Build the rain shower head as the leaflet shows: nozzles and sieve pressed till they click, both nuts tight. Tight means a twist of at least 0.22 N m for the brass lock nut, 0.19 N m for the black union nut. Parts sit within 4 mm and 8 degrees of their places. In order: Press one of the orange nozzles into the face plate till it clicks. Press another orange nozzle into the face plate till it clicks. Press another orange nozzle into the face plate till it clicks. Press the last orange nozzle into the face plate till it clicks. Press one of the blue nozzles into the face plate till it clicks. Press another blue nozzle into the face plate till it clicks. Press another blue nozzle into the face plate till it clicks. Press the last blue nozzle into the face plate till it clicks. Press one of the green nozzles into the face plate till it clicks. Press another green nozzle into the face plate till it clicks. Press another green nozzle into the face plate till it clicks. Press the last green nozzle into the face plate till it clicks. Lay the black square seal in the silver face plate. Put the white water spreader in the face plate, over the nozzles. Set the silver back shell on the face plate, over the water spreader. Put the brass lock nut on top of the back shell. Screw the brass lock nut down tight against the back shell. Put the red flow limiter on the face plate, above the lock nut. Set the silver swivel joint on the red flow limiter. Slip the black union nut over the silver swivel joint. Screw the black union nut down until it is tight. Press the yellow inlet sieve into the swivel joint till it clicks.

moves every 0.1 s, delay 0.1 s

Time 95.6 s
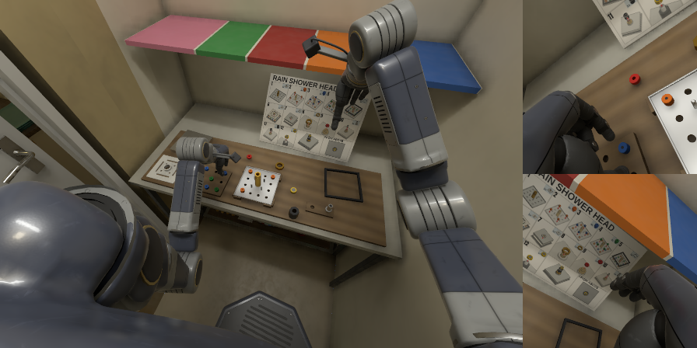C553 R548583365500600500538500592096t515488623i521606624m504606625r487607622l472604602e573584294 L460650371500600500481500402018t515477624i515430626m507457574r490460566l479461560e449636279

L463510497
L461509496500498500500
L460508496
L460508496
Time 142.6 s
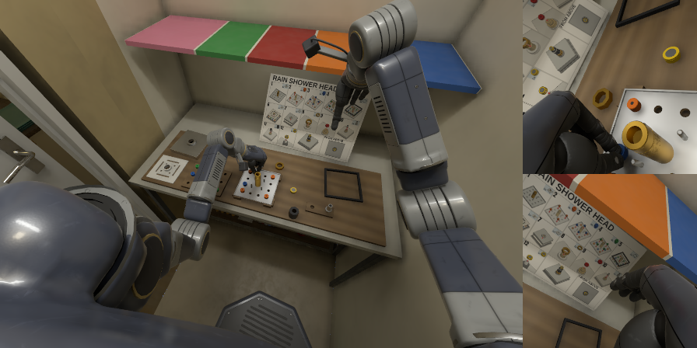C553 R548583365500600500538500592096t515488623i521606624m504606625r487607622l472604602e573584294 L493663379500600501411500454000t514461626i517450625m507456571r490459563l479461557e451631297

Lt501494499i500501500
L499506498t502495499i500499500
Lt503481494i503514494m500500498r500500498l500500499
L499507497t502487496i501509497m500500497r500500497l500500497
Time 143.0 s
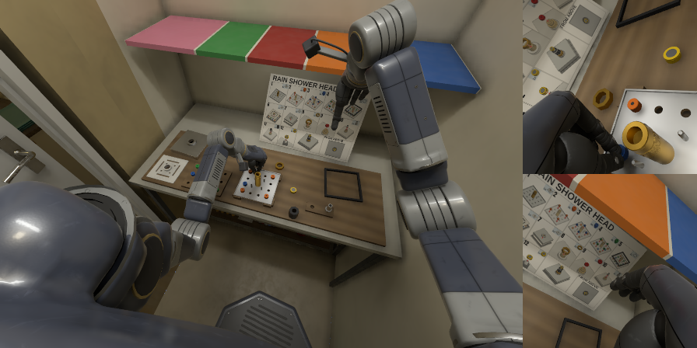C553 R548580362500600500539500592096t515488623i521606624m504606625r487607622l472604602e573581291 L494660377500600501411501455000t514461626i517451625m507457574r490459565l479461559e452627295

Li501507497m500500497
Li501506498m500500497r500500498l500499498
Li501507497
Lt503486495i502510496m500500498r500499498l500499499
Lt503487496i502509497m500500498l500500499
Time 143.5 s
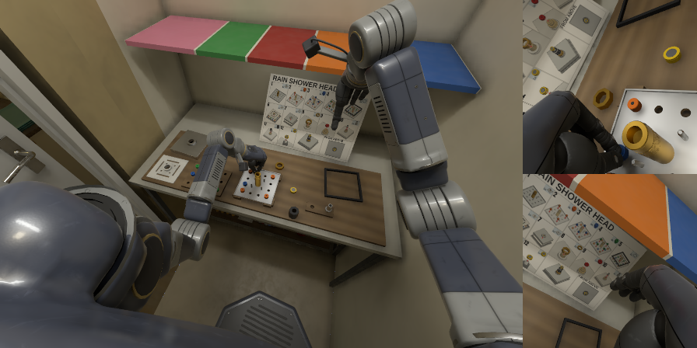C553 R548580362500600500539500592096t515488623i521606624m504606625r487607622l472604602e573581291 L493660377500600501411501454000t513460625i517450625m507456569r490459562l478460556e452627295

Lt503484494i502512495r500499498l500500498
Lm500499498r500499498l500499498
L500500499500500500500t503489497i501507498r500500499
Lt504481493i503514494r500500499
L500502499499500500500i503515494m500500498r500500498l501500499
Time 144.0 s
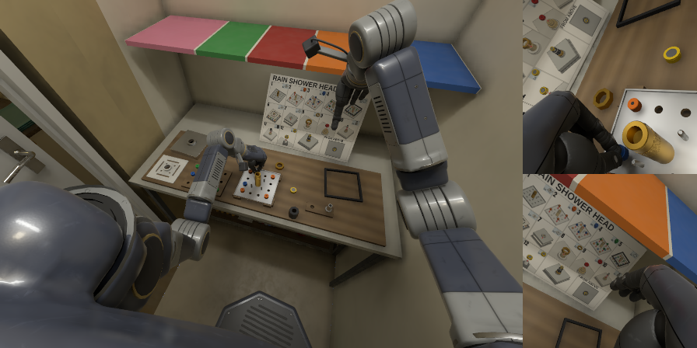C553 R548580362500600500539500592096t515488623i521606624m504606625r487607622l472604602e573581291 L493660376500600501411501455000t513459625i517450625m507456566r490458559l478459553e452627295

L500500499t504482493i503514494
L500498499t503484494i502512495l500500499
L500494499t503492498i501505499m500500502r500500502l500501501
L500490499t504484494i503514494m500500502r500500501l500500501
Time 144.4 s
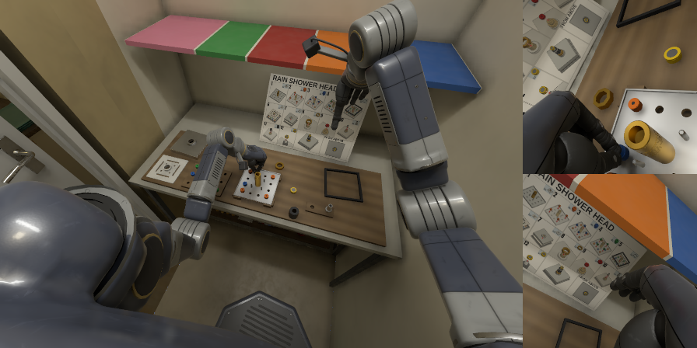C553 R548583365500600500538500592096t515488623i521606624m504606625r487607622l472604602e573584294 L493663379500600500411500454000t512458625i517450625m507456565r490458557l479459552e452630298

L500488499t504482494i503516494m499500500
L500489499t504482493i501517493m500500498r499499498l500499499
L500492499t503484494i498514494
Lt504497499i499502499m501500500r499500500l501500500
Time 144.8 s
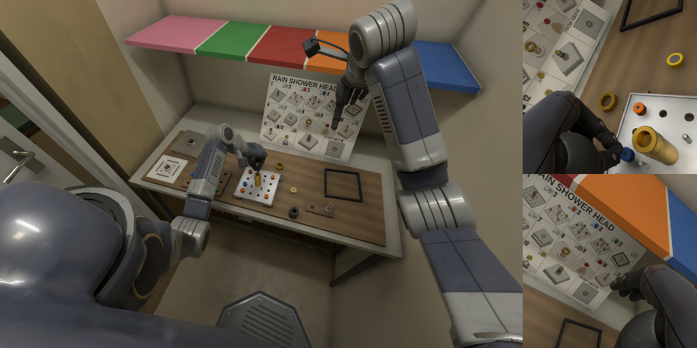C553 R548583365500600500538500592096t515488623i521606624m504606625r487607622l472604602e573584294 L493659379500600500411500454000t511457624i518450625m506456565r490458558l478459553e451630299

Lt505499500i500498500m500501504r500502504l501501503
Lm500501506r500502506l501502505
Lt505480492i503518492m500500503r500501502l500501502
L499499498t505481493i503519493m500499499r500499499l500500499
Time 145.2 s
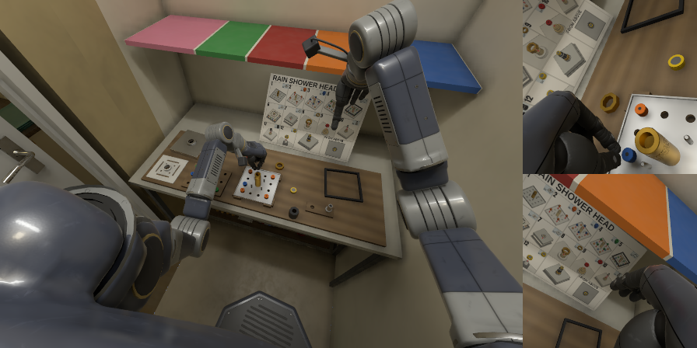C553 R548583365500600500538500592096t515488623i521606624m504606625r487607622l472604602e573584294 L493658379500600500411500454000t512459625i517448625m507457568r490459561l479460555e451630299

L492499495501500501500t504490496i501509496m500500499r500500499l500500499
L482498491502499502500t504508500i498492500m500501503r500500502l500500502
L471498489503499502500t505516501i498481501m499500506r500501505l500501504
L464499487504499502500t504518501i498482501m499500505l500501504
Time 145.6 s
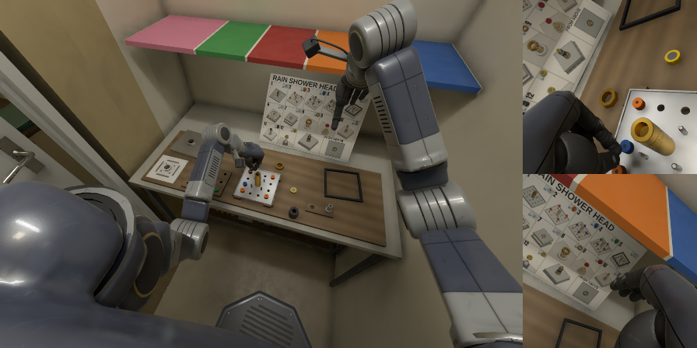C553 R548583365500600500538500592096t515488623i521606624m504606625r487607622l472604602e573584294 L489658378499600501411500454000t511458624i517449625m507457569r490459561l479460555e450631296

L462499486504499502500i498486500m500500502
L463499487504498503500m500500501r500500501
L464501486504498503500
L464502485505498503500
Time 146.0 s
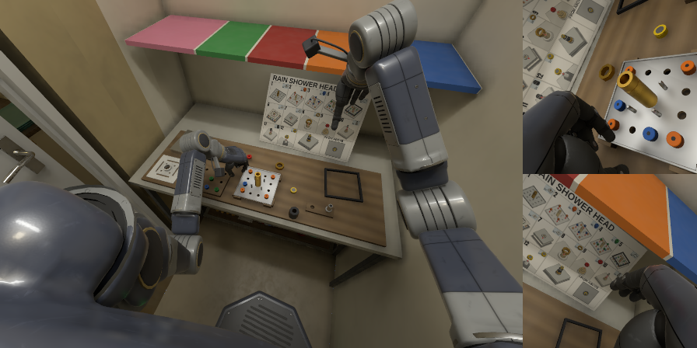C553 R548583365500600500538500592096t515488623i521606624m504606625r487607622l472604602e573584294 L474658373496600507412500452016t515475625i515431625m506456574r490460565l478461559e448634288

L464502485505498504500
L464501486505498504500
L464501486506498504500
L466501487506498504500
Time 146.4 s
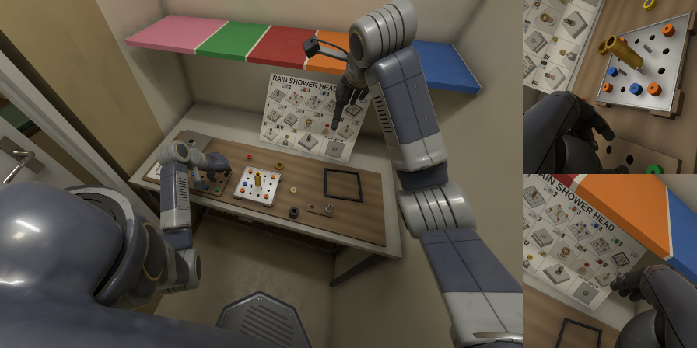C553 R548583365500600500538500592096t515488623i521606624m504606625r487607622l472604602e573584294 L456659367491598515414500449018t515476625i515429625m506456574r490460566l478461559e449636279

L475505490504498503500
L485509494
L494507497501500501500
hold
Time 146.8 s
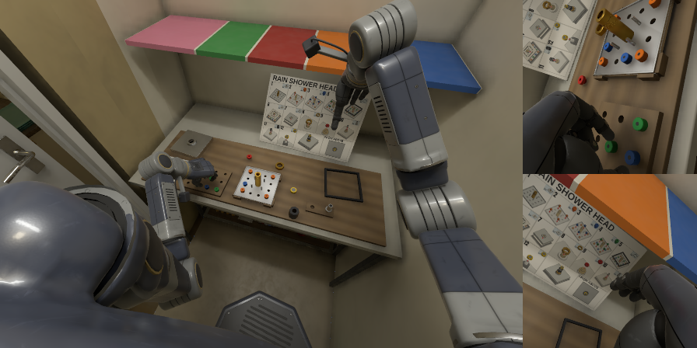C553 R548583365500600500538500592096t515488623i521606624m504606625r487607622l472604602e573584294 L444661363486597521415500447018t515476625i515429625m506456574r490460566l478461559e450637274

hold
hold
L501500499
L501503498
L501505498
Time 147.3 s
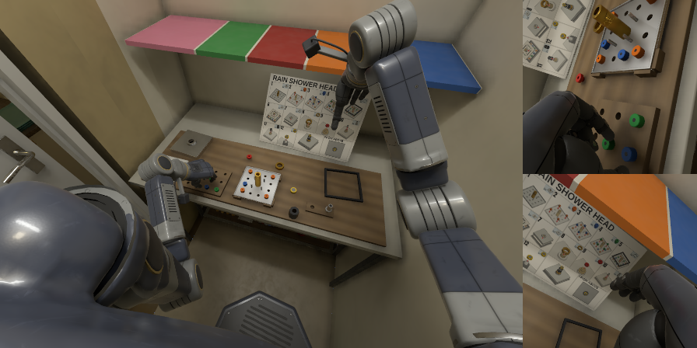C553 R548583365500600500538500592096t515488623i521606624m504606625r487607622l472604602e573584294 L444662363486597522415500447018t515476625i515429625m506456574r490460566l478461559e450637273

L500504498
L500504499
L500503499
L501503498
